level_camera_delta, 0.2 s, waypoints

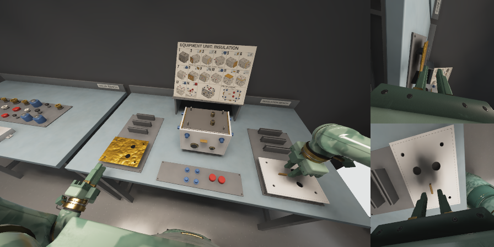R 423 486 214, 1 100 0, -17 0 -99, 26. L -366 515 237, 17 -1 99, 0 -100 -1, 22. Base. Camera 574, 0 71 70, 100 0 0

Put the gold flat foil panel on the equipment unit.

R500500500 L501522505500500500500 B500500500
